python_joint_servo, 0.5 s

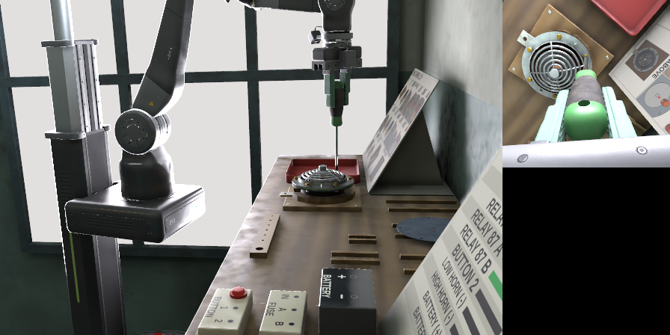R joints -8 30 68 0 83 -138, 584 8 223, 0 1 -100, 56 83 0, 31. Torso joints 424. Base. Camera 893 -1253 378, -38 90 -23, 93 38 -4
arm.servo_j([-0.137, 0.517, 1.182, 0.005, 1.440, -2.411])
arm.gripper.move(0.031)
torso.move(0.424)
base.move(0.000, 0.000, 0.000)

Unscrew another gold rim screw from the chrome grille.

arm.servo_j([-0.140, 0.511, 1.174, 0.002, 1.452, -2.696])
arm.gripper.move(0.021)
